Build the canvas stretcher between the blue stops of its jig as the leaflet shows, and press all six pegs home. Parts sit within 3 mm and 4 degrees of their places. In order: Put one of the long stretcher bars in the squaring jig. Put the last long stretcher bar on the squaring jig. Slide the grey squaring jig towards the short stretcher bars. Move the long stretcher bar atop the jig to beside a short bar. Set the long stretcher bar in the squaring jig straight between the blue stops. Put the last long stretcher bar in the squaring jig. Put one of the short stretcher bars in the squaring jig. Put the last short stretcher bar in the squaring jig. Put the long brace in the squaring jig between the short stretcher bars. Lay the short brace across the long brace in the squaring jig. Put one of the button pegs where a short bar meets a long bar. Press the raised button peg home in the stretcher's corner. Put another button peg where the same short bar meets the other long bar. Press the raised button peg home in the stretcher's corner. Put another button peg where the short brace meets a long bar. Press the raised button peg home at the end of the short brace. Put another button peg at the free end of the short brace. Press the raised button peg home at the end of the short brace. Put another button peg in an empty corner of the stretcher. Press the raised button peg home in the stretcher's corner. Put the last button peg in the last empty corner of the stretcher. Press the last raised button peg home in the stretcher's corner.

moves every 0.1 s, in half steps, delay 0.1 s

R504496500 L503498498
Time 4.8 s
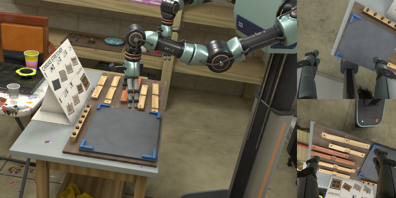C527 R535653689500600500528500404126t500425646i512574647m488574647e588581746 L498653553500600500472500596126t500575645i512426647m488426647e577605560

B500499503
B501496512
R503498501 B502491525
B503486539
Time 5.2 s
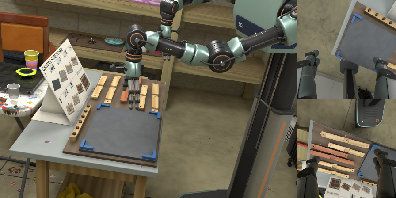C527 R532652686500600500532500405126t500425646i512574647m488574647e583582746 L500653549500600500469500595126t500575645i512426647m488426647e578605559

B503482550
B505479560
L503498501 B506476567
B506474575
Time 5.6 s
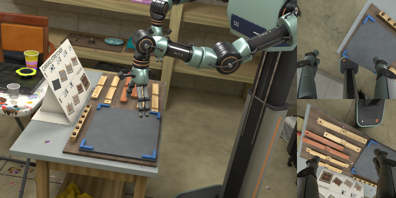C527 R518653674500600500547500411126t500425646i512574647m488574647e559582741 L509653534500600500454500589126t500575645i512426647m488426647e584605557

B506473580
B507472581
B507471581
B507473577
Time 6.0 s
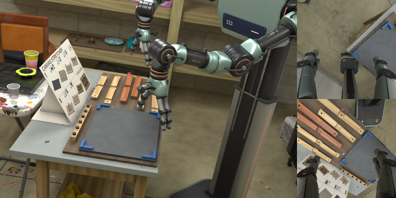C527 R503653654500600500566500425126t500425646i512574647m488574647e527582728 L526653515500600500434500575126t500575645i512426647m488426647e594605555

B506475572
B506477566
B504480557
B504484548
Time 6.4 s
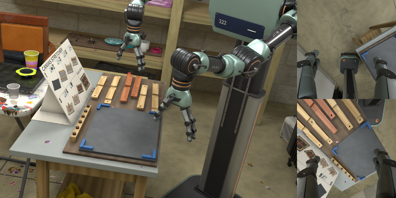C527 R493653634501600500579500439126t500425646i512574647m488574647e503582712 L543653503500600500421500562126t500575645i512426647m488426647e602605554

B502488536
B501493522
B500497510
hold
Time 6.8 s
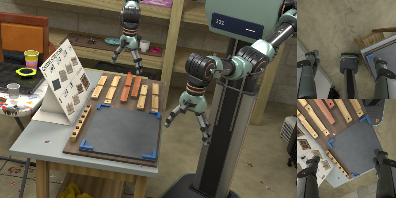C527 R491653626501600500583500445126t500425646i512574647m488574647e495582705 L550653499500600500417500555126t500575645i512426647m488426647e606606555

hold
hold
hold
hold
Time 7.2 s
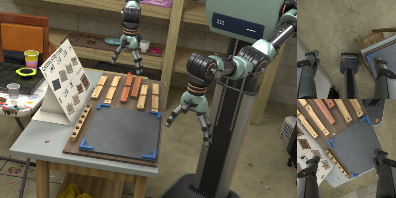C527 R491653626500600500583500445126t500425646i512574647m488574647e495582705 L550653499500600500417500556126t500575645i512426647m488426647e606605555

R502488503e502494499 L503488501e499486498
R504470502e500478500 L504472502e499470498
R505454504e497454499 L506456501e499458498
R505444504e493434497 L506446501e499452498
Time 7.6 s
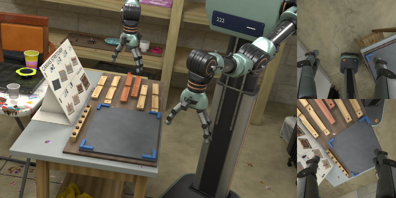C527 R491648626500600500583500445126t500425646i512574647m488574647e495576705 L550648499500600500417500556126t500575645i512426647m488426647e606601555

R503446505e491430496 L506446501e498450497
R502450503e499452498 L503452501e498450497
R502464503e512496504 L503466501e501454497
hold
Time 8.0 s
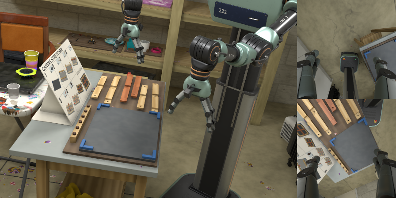C527 R491638626500600500583500445126t500425646i512574647m488574647e494566705 L550638499500600500417500556126t500575645i512426647m488426647e606591555

hold
R504498502 L504500502
hold
hold
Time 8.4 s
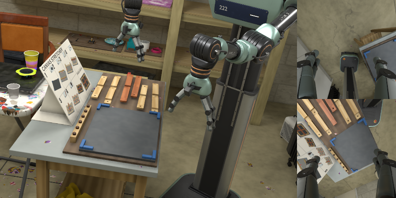C527 R491638626500600500583500445126t500425646i512574647m488574647e495567705 L550638499500600500417500556126t500575645i512426647m488426647e606590555

R502524511500498500500t500504500i500496500m500496500
R499554522500496500500t500512500i500488500m500488500
R495584536500494500500
R493602549500492500500t500510499i500490499m500490499
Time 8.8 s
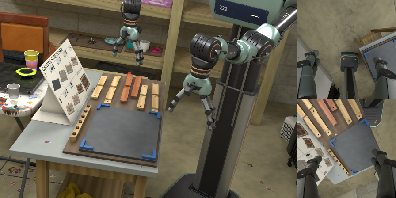C527 R491648630501600500585499447111t500435646i512563647m488563647e499573707 L550638499500600500417500556126t500575645i512426647m488426647e606591555

R492612562500490500500t500507499i500489499m500489499
R490608570499488503500t500506500i500489500m500489500
R487602581499486503500t500506500i500488500m500488500
R485592590500484500500t500506500i500487500m500487500
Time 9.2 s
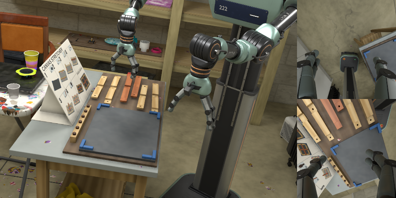C527 R488671644501600500589499454091t500443646i512551647m488551647e507579713 L550638499500600500417500556126t500575645i512426647m488426647e606590555

R484580598500482500500t500508500i500488500m500488500
R481572609501480502500t500508500i500488500m500488500
R480560614499478503500t500509500i500488500m500488500
R480550622498478501500t500509500i500494500m500494500
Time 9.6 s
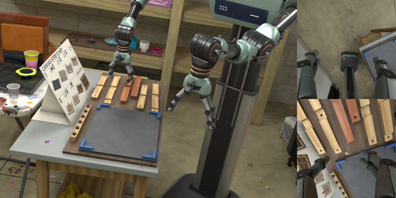C527 R484687666500600500594500467067t500452646i512536647m488536647e509574718 L550638499500600500417500556126t500575645i512426647m488426647e606590555

R477542625500476500500t500509500i500495500m500495500
R474538628500476500500t500510500i500496500m500496500
R476536624501478502500i500499500m500499500
R478538623501478502500t500508499i500493499m500493499
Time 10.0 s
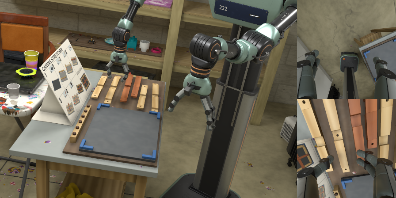C527 R478696692500600500599500483051t500463646i512531647m488531647e510570721 L550638499500600500417500556126t500575645i512426647m488426647e606590555

R484540595501482502500t500503500i500499500m500499500
R489542569500486500500t500506499i500495499m500495499
R497532533500492500500t500517496i500488497m500488497
R502522511t500501500i500501500m500501500
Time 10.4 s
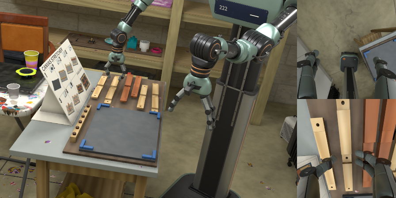C527 R475705707501600500600499492036t500472644i512525645m488525645e518581722 L550638499500600500417500556126t500575645i512426647m488426647e606590555

R502512499t500497501
R502508499
Ri500504501m500504501
hold
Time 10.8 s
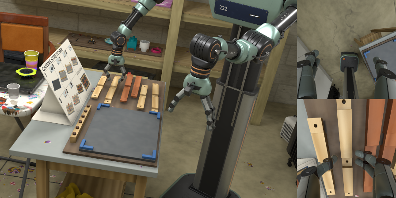C527 R475707707501600500600499493042t500470645i512529646m488529646e520584722 L550638499500600500417500556126t500575645i512426647m488426647e606590555

R503498501
hold
R502500499
R503510498
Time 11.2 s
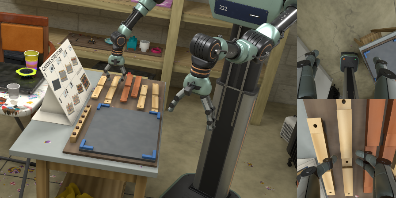C527 R475707707500600500600500493043t500469645i512530647m488530647e520584721 L550638499500600500417500556126t500575645i512426647m488426647e606590555

R503524498
R505532497
R503532498t500504500i500496500m500496500
R504522500t500511500i500488500m500488500
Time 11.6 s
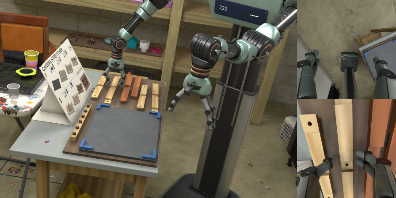C527 R475713706501600500600499493042t500470645i512529647m488529647e523592718 L550638499500600500417500556126t500575645i512426647m488426647e606590555

R503512501t500511500i500488500m500488500
Rt500502500i500498500m500498500
Rt500511496i500493497m500493497
Rt500523490i500483493m500483493
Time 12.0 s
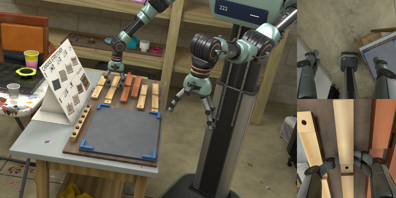C527 R476715706500600500600500493030t500476646i512523647m488523647e524594717 L550638499500600500417500556126t500575645i512426647m488426647e606590555

Rt500530485i500477490m500477490
R503488501m500478491
R503474501t500531485i500475490m500475490
R501450502
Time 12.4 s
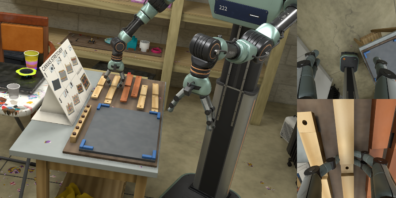C527 R475713706500600500600500493027t500478644i512522646m488522646e523592718 L550638499500600500417500556126t500575645i512426647m488426647e606590555

R502434496t500530486
R515436472
R534454441
R549476412
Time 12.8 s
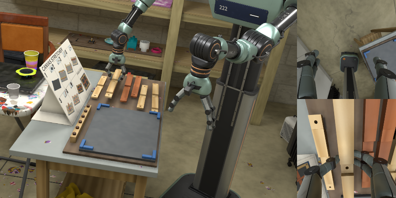C527 R478702700500600500600500493027t500478644i512522646m488522646e516577723 L550638499500600500417500556126t500575645i512426647m488426647e606590555

R555490397
R558496390
R560496389497500499500
R561498386
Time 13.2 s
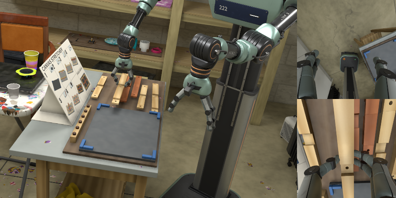C527 R489701678500600500600500493027t500478644i512522646m488522646e521584722 L550638499500600500417500556126t500575645i512426647m488426647e606590555

R562498388
R561498386499500498500
R559498387
R556498387
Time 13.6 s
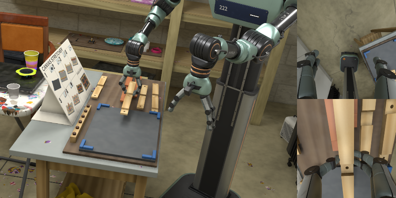C527 R501701655501600499600499493027t500478644i512522646m488522646e535602715 L550638499500600500417500556126t500575645i512426647m488426647e606590555

R559498383
R557496388
R558496390497500499500
R560498389
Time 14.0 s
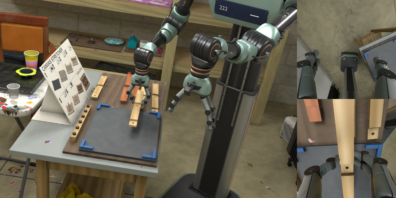C527 R513701631501600499600499493027t500478644i512522646m488522646e552619697 L550638499500600500417500556126t500575645i512426647m488426647e606590555

R560500389
R558498390
R557498391
R548506411
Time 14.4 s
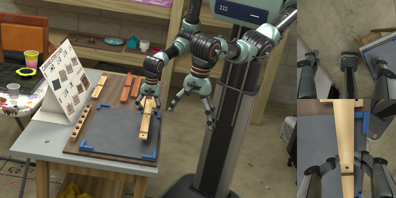C527 R524701608502600498600498493027t500478644i512522646m488522646e567627674 L550638499500600500417500556126t500575645i512426647m488426647e606590555

R534516438
R520520468499500498500
R506516491
R501512502
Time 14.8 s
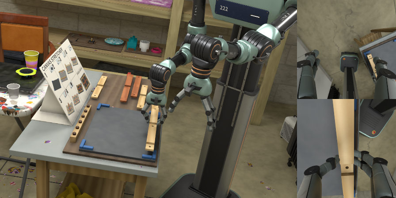C527 R529705599502600499600498493027t500478644i512522646m488522646e571627665 L551638498500600500417500556126t500575645i512426647m488426647e606590555

R499508503
hold
R501500502
hold
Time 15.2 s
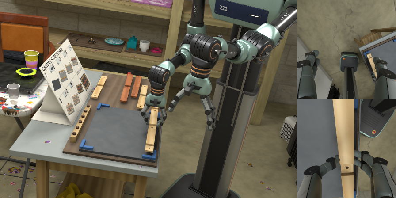C527 R529706599502600498600497493027t500478644i512522646m488522646e570627665 L550638499500600500417500556126t500575645i512426647m488426647e606590555

hold
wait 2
R502496503
R504496502
R504496502
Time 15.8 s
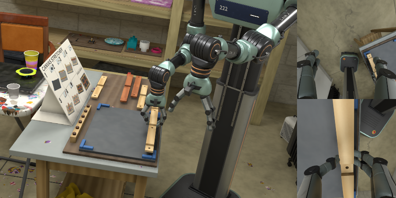C527 R529706599502600498600498493027t500478644i512522646m488522646e571627665 L550638499500600500417500556126t500575645i512426647m488426647e606590555

hold
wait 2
R500502500
R497506499498500501500
R496508500
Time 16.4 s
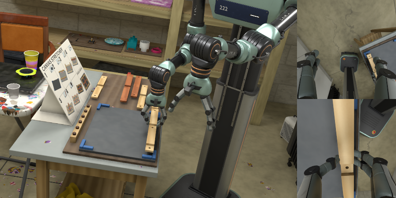C527 R529707599502600498600497493027t500478644i512522646m488522646e570627665 L550638499500600500417500556126t500575645i512426647m488426647e606590555

R498510501
R500510500
R501510502
R501508502
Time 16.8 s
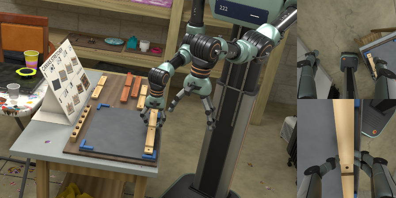C527 R528709599502600498600498493027t500478644i512522646m488522646e569627664 L550638499500600500417500556126t500575645i512426647m488426647e606590555

R501508502
R500510500
R500510500
R500510500
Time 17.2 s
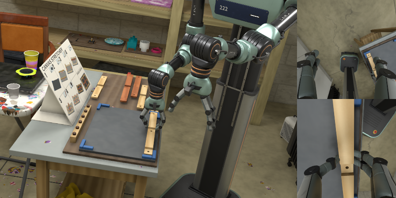C527 R528712599502600498600498493027t500478644i512522646m488522646e569627664 L550638499500600500417500556126t500575645i512426647m488426647e606590555

R501508502
R501498502
hold
hold
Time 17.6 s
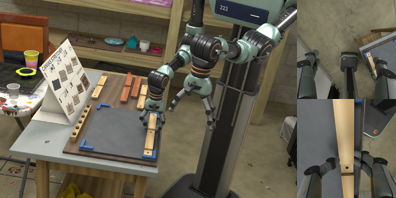C527 R528712599502600497600498493027t500478644i512522646m488522646e568627664 L551638499500600500417500556126t500575645i512426647m488426647e606590555

hold
R503498501
hold
Rt500529487i500476491m500476491
R501500502t500514495i500488497m500488497
Rt500499500i500500501m500500501
Rt500498500i500501500m500501500
Rt500498500i500503500m500503500
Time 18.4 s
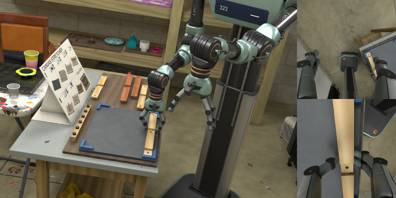C527 R528712599502600497600498493031t500475645i512524647m488524647e568627664 L551638499500600500417500556126t500575645i512426647m488426647e606590555

R501494502t500497500i500503499m500504499
R503484501i500503500
R503470501
R502456503t500498500i500502500m500502500
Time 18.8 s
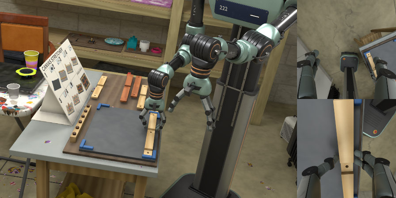C527 R528710599502600497600498493037t500473645i512527646m488527646e569627664 L550638499500600500417500556126t500575645i512426647m488426647e606590555

R503454524i500502500
R506466558t500498500
R508480595501498502500t500498501
R509492615
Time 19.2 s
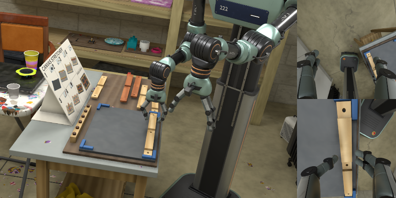C527 R529703610501600498600498493040t500471645i512528646m488528646e572626676 L550638498500600500417500556126t500575645i512426647m488426647e606590555

R510498624501498502500
R508500625
R508500625502498499500
R509500627502496499500
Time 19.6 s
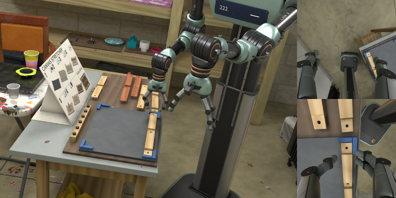C527 R531703636501600499600499495041t500470646i512529646m488528646e570618701 L550638499500600500417500556126t500575645i512426647m488426647e606590555

R508498622
R510498624501498502500
R509500627501498502500
R511502623501498502500
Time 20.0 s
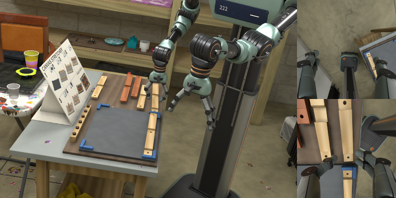C527 R532703661500600499600499497041t500470646i512529646m488528646e561601722 L550638499500600500417500556126t500575645i512426647m488426647e606590555

R510506610
R509512586501498502500
R506516551
R504516521
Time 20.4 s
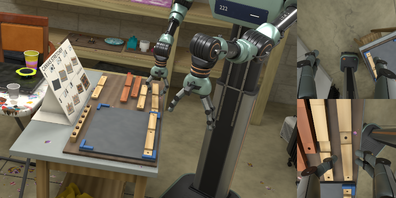C527 R533705679500600500600500498041t500470646i512529646m488528646e556590731 L550638499500600500417500556126t500575645i512426647m488426647e606590555

R504514502
R503510498
hold
R501500502
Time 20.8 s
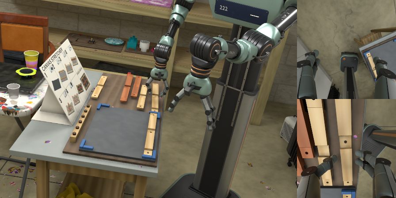C527 R534707680500600500600500498041t500470646i512529646m488528646e558592730 L550638499500600500417500556126t500575645i512426647m488426647e606590555

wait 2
R503500501
R502512499
R502524499501500497500
R500530500
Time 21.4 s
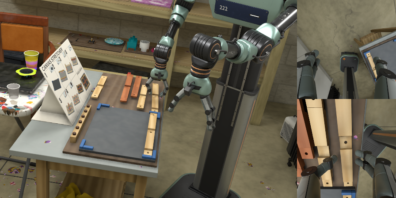C527 R533709680500600500600500498041t500470646i512529646m488528646e559594728 L550638499500600500417500556126t500575645i512426647m488426647e606590555

R502528503t500505500i500496501m500497501
R503522501t500512500i500489501m500489501
R503512501t500512500i500488500m500489500
R503504501t500504499i500497499m500497499
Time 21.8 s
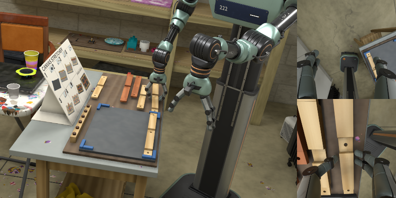C527 R533715680501600500600499498031t500476646i512524648m488524647e561597726 L550638499500600500417500556126t500575645i512426647m488426647e606590555

Rt500514494i500489495m500490496
Rt500526487i500480491m500481492
R501498502t500532484i500476490m500477491
R503488501t500530485m500477491
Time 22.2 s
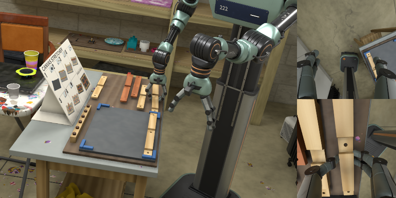C527 R533715680501600500600499498028t500477645i512522646m488522646e561598725 L550638499500600500417500556126t500575645i512426647m488426647e606590555

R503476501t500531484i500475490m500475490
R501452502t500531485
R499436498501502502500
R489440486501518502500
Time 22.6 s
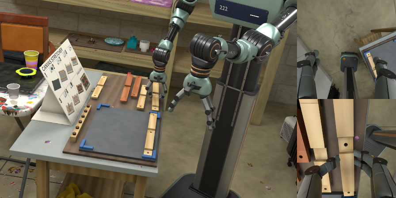C527 R533709680501600500600499498027t500478645i512522646m488523646e557591730 L550638499500600500417500556126t500575645i512426647m488426647e606590555

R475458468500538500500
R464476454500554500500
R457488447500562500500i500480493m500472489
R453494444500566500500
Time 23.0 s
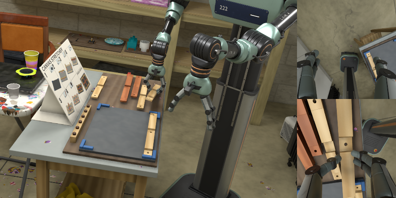C527 R527701673501600500595500469025t500479644i512519645m488524647e549592728 L550638499500600500417500556126t500575645i512426647m488426647e606590555

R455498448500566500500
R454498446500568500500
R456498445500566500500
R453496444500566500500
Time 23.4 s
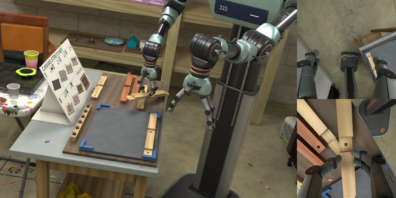C527 R517701661501600500570499428024t500480644i512519646m488524647e544600721 L550638499500600500417500556126t500575645i512426647m488426647e606590555

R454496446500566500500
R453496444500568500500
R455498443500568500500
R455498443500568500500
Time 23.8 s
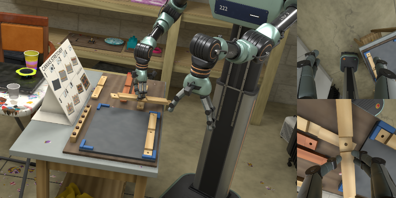C527 R507701650501600499529499404024t500480644i512519646m488524647e541608711 L550638499500600500417500556126t500575645i512426647m488426647e606590555

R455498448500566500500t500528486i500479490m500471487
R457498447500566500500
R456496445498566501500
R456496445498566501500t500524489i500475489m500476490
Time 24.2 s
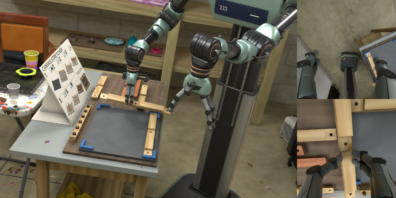C527 R498701638501600499481499402021t500483643i512521647m488520646e537615700 L550638499500600500417500556126t500575645i512426647m488426647e606590555

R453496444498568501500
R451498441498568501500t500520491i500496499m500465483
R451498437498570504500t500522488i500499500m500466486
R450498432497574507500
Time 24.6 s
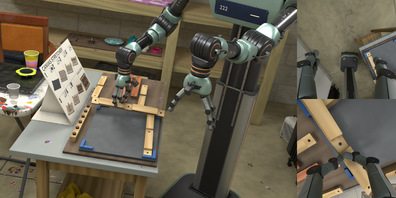C527 R489701629503600500441502419020t500479644i512500638m488534650e532619687 L550638499500600500417500556126t500575645i512426647m488426647e606590555

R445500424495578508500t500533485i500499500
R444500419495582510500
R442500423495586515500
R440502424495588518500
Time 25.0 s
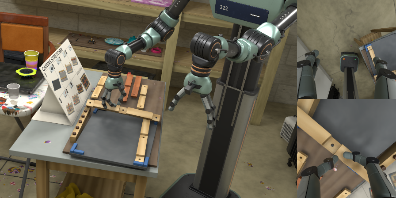C527 R480701618506600501413506451030t500472645i512500639m488537651e527620671 L551638499500600500417500556126t500575645i512426647m488426647e606590555

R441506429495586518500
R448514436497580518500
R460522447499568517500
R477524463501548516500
